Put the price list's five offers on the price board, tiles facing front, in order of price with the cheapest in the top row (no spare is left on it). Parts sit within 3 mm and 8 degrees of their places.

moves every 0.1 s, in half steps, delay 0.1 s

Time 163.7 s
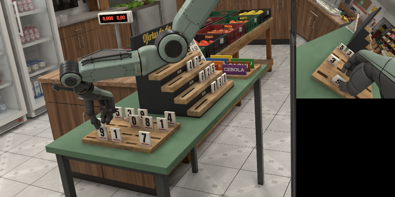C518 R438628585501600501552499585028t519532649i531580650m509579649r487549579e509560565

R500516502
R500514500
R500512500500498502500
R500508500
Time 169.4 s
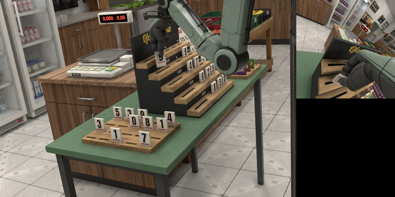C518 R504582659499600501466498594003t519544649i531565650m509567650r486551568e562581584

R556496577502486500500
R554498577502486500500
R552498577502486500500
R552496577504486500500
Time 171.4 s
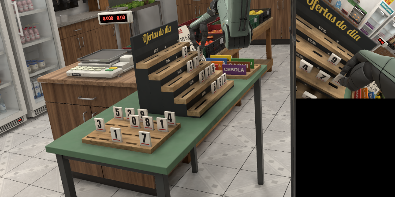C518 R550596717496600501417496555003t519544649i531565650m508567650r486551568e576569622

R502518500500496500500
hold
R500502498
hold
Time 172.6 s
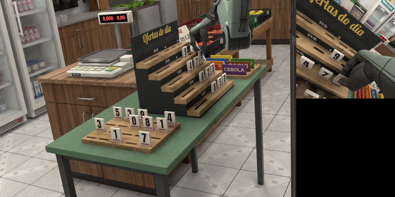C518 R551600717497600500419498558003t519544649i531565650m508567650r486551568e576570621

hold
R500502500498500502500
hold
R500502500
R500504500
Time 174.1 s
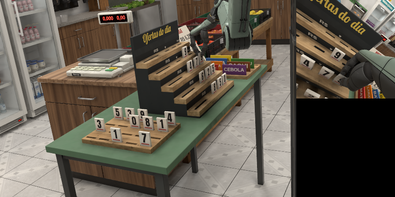C518 R551602717496600499419498558005t519542649i531565651m508567650r486551568e576570620

Rt500500499i500501500m500501500
Rt500499500i500502500m500502500
Rt501497500i500504500m500504500
hold
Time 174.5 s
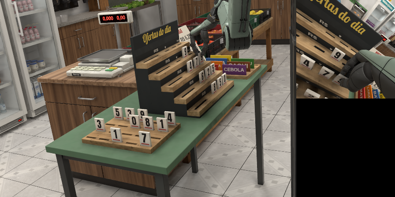C518 R551602717496600499419498558008t519541649i531567651m508569650r486551568e576570620

Rt500499500i500504500m500501500r500499504
Rt500501500
hold
R500496500
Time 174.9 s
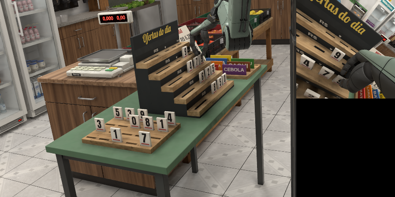C518 R551602717496600499419498558012t519540649i531571650m508571650r486550571e576570620

R500490498
R502486498r501499502
R502482498r501498505
R502480500r500499506
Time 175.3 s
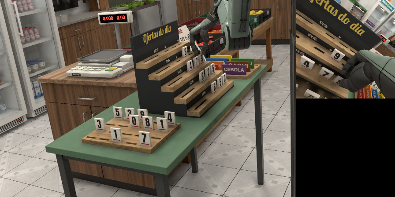C518 R551600716496600499419498558012t520540649i531572651m508571650r486550573e576570621

R502484500t500501500r500499505
hold
Rr500500502
Rr500500501
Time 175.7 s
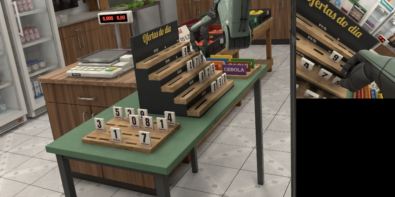C518 R551598716496600499419498558011t520541649i531572651m508571650r486548579e576570621

hold
R498496500t500498500i500502500m500503500
R498488498500504500500t500494500i500505500m500506500
R497482494500508500500t500492500i500508500m500508500
R495480488500510500500
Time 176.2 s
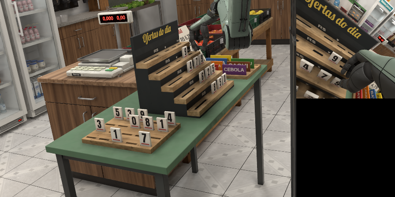C518 R551595716496600499421498561021t519536649i531576650m508577650r486548580e576570621

R492478481500514500500
R489478469500516500500
R482478458500520500500
R475480450498524500500
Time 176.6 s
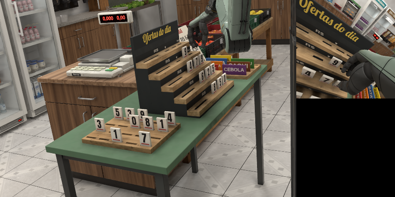C518 R548590709496600500429497570027t519533649i531580651m508580650r486548580e574573615

R468484439498526500500
R458490428500528500500
R452496424500528500500
R448500427498526500500
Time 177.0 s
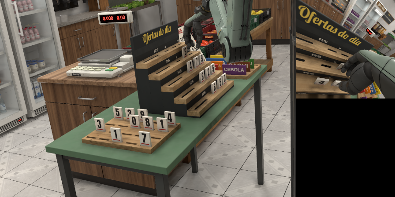C518 R540588695496600501446497584028t519533649i531580651m508580650r486548580e570579600

R445504429498524500500
R443506431498524500500
R443506429498524500500
R443506429500524500500
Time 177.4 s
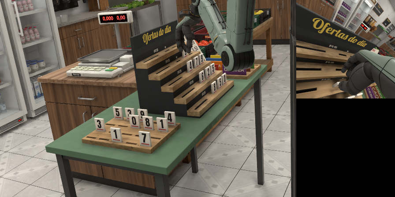C518 R527589679496600501463498593028t519533649i531580651m508580650r486548580e568582586

R443508429500524500500
R443508429498524500500
R443508429498522500500
R445510431498522500500
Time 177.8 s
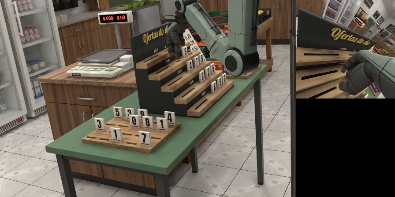C518 R515590663497600502481498598028t519533649i531580651m508580650r486548580e569583577

R447510431498524502500
R449510429498524502500
R448512427498524500500
R449516429498522500500
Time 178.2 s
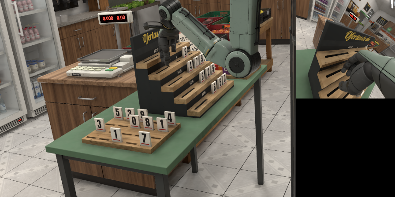C518 R504593647496600503500497600028t519533649i531580651m508580650r486548580e569583574

R447522431498522502500
R447530433498520502500
R447538435496520500500
R448548441496520500500
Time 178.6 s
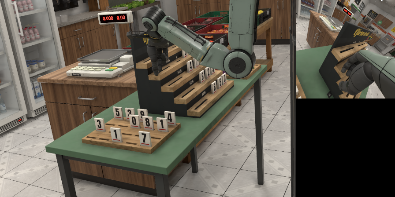C518 R492599632496600504516497599028t519533649i531580651m508580650r486548580e565582574

R451556449498520502500
R453562457498520502500
R458564464496522502500
R465562473496522500500
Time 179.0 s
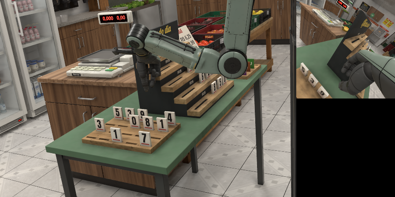C518 R482612622495600504532498595028t519533649i531580651m508580650r486548580e559582574

R470558481498520500500
R474550485498520500500
R480538486498518502500
R489526491500514502500
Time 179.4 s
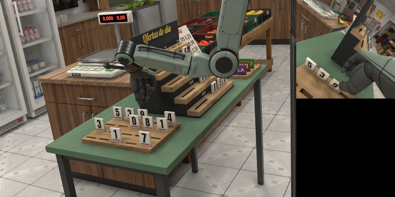C518 R476623618496600504546498589028t519533649i531580651m508580650r486548580e551580574

R496518496500512500500
R498512498498508500500
R500508500498506500500
R500502500500502500500
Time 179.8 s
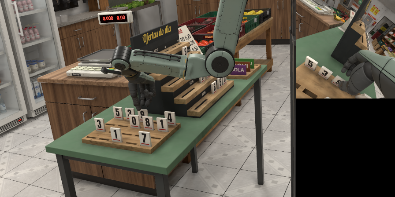C518 R476627618496600504552499585028t519533649i531580651m508580650r486548580e549580575

hold
hold
hold
R500504500
R500508500
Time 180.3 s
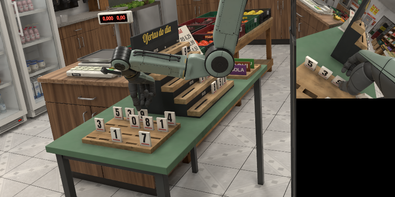C518 R476627618496600504552499585028t519533649i531580651m508580650r486548580e549580575

R502512500
R502514500
R502516500
R500516500
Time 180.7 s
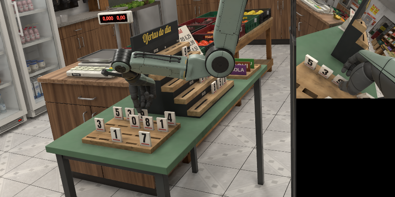C518 R476629618496600504552499585028t519533649i531580651m508580650r486548580e550580575

R500512502
R500508502
R500504500
hold
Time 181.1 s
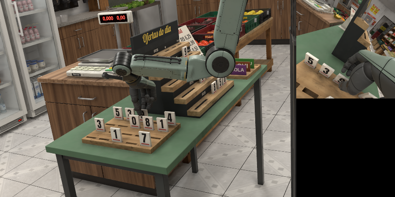C518 R476632618496600504552498585028t519533649i531580651m508580650r486548580e550580575

hold
R500500500t500504500i500496500m500498500
Rt500507500i500493500m500495500
Ri499493500m500495500
Rt500506500i499493500m500495500
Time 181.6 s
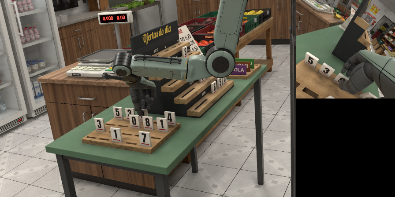C518 R476632618496600504552499585019t520538649i531575651m508576650r486548580e550580575

Rt500506500i500493500m500495500
Rt500505500i500493500m500495500
Rt500506499i500492499m500495499
Rt500501499i500497499m500495500
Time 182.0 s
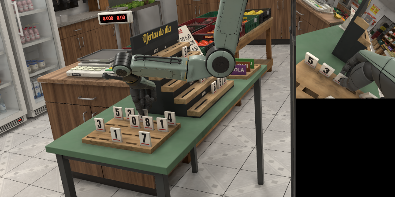C518 R476632618496600504552499585006t520543649i531568651m508570650r486548580e550580575

Rm500495500
Rt500504499i499496499m500500499
Rt501510497i499494498m500499498r500500498
Rt501515496i498492498m500498498r500500496
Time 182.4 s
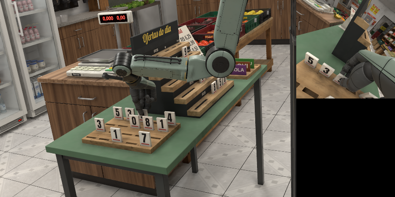C518 R476632618496600504552499585005t519543649i531566651m508568650r486548579e550580575

Rt501516495i498491497m500495498
Rr500500496
Rt501514496m499495498r500500497
Rr500500497
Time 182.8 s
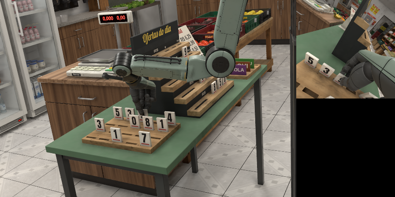C518 R476632618496600504552499585003t520544649i531566651m509568649r486548575e550580575

R500494500r500501497
R500488500
R500486500r500501497
R502484502
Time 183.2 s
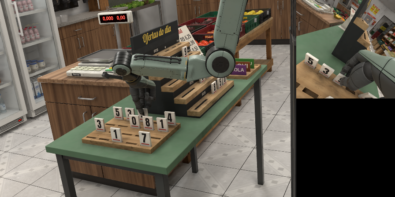C518 R476630618496600504552499585003t519544649i531566651m508568649r486549571e550580575

R502478502500494500500r500501497
R502472500500490500500
R504464502500486500500
R507456507500482500500r500501499
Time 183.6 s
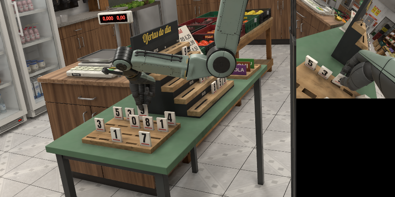C518 R476625618496600504548499588003t519544649i531565651m508568649r486550568e552580574

R514448515500480502500
R518438520500478502500
R523430528500474500500
R526424534500474500500
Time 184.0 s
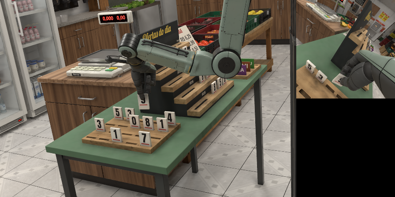C518 R480612622494600503533499594003t519544649i531565651m508568649r486551567e557582575

R532424537498474500500
R538428540498474500500
R541432546500474500500
R543436552502476500500
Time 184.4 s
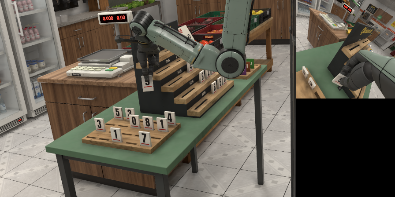C518 R487596630493600500513501599003t519544649i531565651m508568649r486551567e561582576

R546446558502478498500
R549456563502476498500
R549466569502476498500
R552476575502478500500
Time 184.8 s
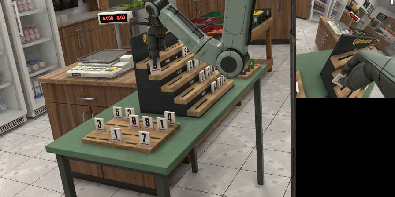C518 R497585644494600499494501600003t519544649i531565651m508568649r486551567e562582579

R550486579502478500500
R550492579502478500500
R550498577502478500500
R552502577502478500500
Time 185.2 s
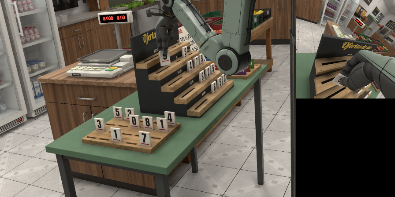C518 R508582661494600498477500597003t519544649i531565651m508568649r486551567e563581584

R552504577502480500500
R552506577502482500500
R552506577504482500500t503514496
R552504575504482500500
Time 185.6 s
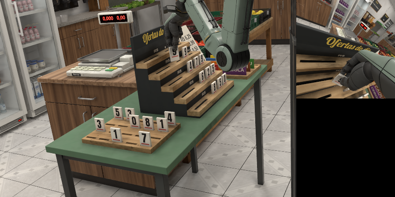C518 R520583678495600498462500592003t519544649i531565651m508568649r486551567e565580593

R554502575502482500500
R554502575502482500500
R554500577502482500500
R554500577502480500500
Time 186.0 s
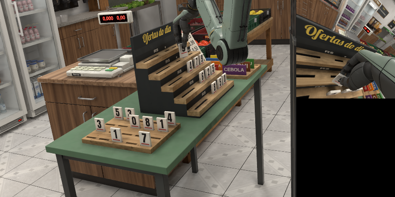C518 R531584695495600498448499586003t519544649i531565651m508568649r486551567e567577606

R550500575502480500500
R543502570502480500500
R534502561502480502500
R524504554502480502500
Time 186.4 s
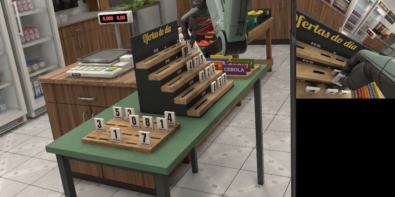C518 R542584711495600498435499576003t519544649i531565651m508568649r486551567e572571620

R509504547502480500500
R496504541502480502500
R487504531502480502500
R482506522500482502500
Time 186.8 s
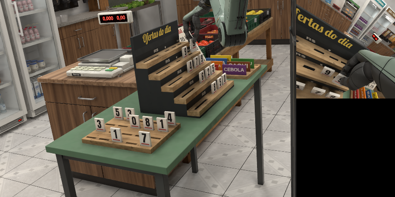C518 R543585720494600497425497566003t519545649i531565651m508568649r486551567e573566627

R483506514500484502500
R489506507500488502500
R492508503500492500500
R496506500502494500500
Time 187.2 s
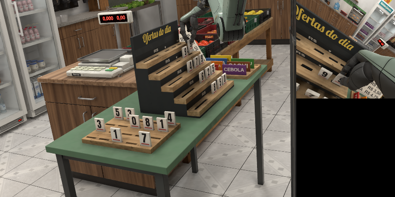C518 R539587724493600496417497556003t519545649i531565651m508568649r486551567e572562633

hold
hold
R500500500
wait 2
R500500500500502500500
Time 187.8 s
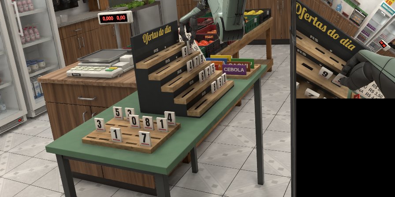C518 R539587724494600497416496555003t519544649i531565651m508568649r486551567e572563632

R500502498498506500500
R498504498498508500500
R498504500500508500500
hold
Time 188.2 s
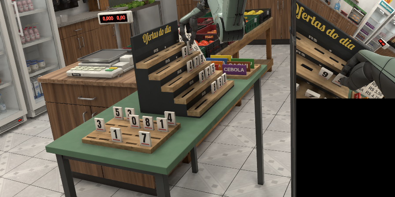C518 R539588724493600496419497558003t519545649i531565651m508568649r486551567e572563631

hold
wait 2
R500500498
R500500498500502498500
hold
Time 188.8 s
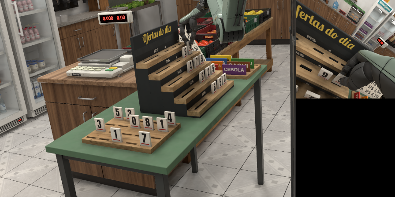C518 R539588724493600497419497559003t519545649i531565651m508568649r486551567e572564631

R500502500500500500500
R500506500
R500508500
R500508500
